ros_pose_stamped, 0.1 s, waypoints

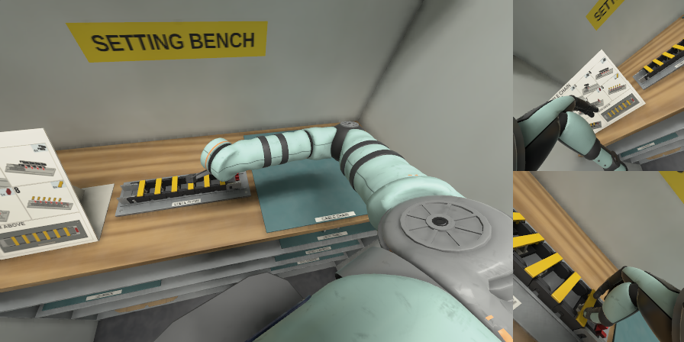R 468 -137 62, 1 0 -100, 95 -31 2, 10, tips 13 23 105, 13 55 105, 5 37 63. L 321 340 265, 0 0 -100, -100 -1 0, 81, tips 13 10 103, 18 -89 104, 3 -90 105. Base. Head -29 47. Camera 103 -38 543, 53 -33 -78, -48 -87 4
right_pose: {position: {x: 0.4683, y: -0.1368, z: 0.0624}, orientation: {x: 0.808, y: 0.589, z: 0.005, w: 0.006}}
right_gripper: {position: 0.0102}
right_thumb: {thumb_x: 0.0129, thumb_y: 0.0229, thumb_z: 0.1048}
right_index: {index_x: 0.0126, index_y: 0.0546, index_z: 0.1049}
right_middle: {middle_x: 0.0054, middle_y: 0.0367, middle_z: 0.0626}
left_pose: {position: {x: 0.3206, y: 0.3405, z: 0.2647}, orientation: {x: 0.711, y: -0.704, z: -0.003, w: 0.000}}
left_gripper: {position: 0.0806}
left_thumb: {thumb_x: 0.0127, thumb_y: 0.0103, thumb_z: 0.1033}
left_index: {index_x: 0.0178, index_y: -0.0890, index_z: 0.1043}
left_middle: {middle_x: 0.0035, middle_y: -0.0895, middle_z: 0.1052}
base: {forward: 0.0000, left: 0.0000, turn_left: 0.000}
head: {pan: -0.506, tilt: 0.821}

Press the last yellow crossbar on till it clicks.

right_pose: {position: {x: 0.4678, y: -0.1356, z: 0.0560}, orientation: {x: 0.803, y: 0.596, z: -0.001, w: 0.001}}
right_gripper: {position: 0.0135}
right_thumb: {thumb_x: 0.0119, thumb_y: 0.0199, thumb_z: 0.1048}
right_index: {index_x: 0.0126, index_y: 0.0586, index_z: 0.1059}
right_middle: {middle_x: 0.0054, middle_y: 0.0366, middle_z: 0.0627}
left_pose: {position: {x: 0.3219, y: 0.3405, z: 0.2645}, orientation: {x: 0.707, y: -0.707, z: 0.000, w: 0.001}}
head: {pan: -0.496, tilt: 0.822}
